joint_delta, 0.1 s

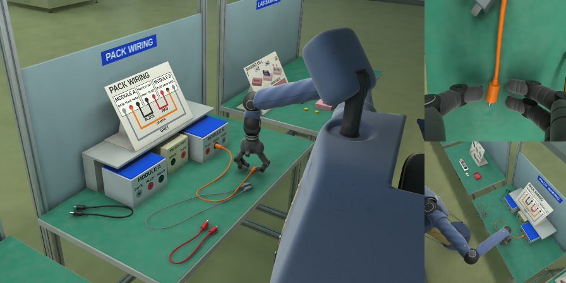R joints 92 85 -113 95 -70 -9 98, 549 -796 17, 0 -13 -99, 100 3 -1, 33, tips 0 -29 158, 15 27 160, -15 27 160. Torso joints 788. Base. Camera -50 917 1124, 38 -80 -47, -90 -43 1

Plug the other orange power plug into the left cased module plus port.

R490497488496527495502500t500500500i500500500m500500499 T504 B500500500
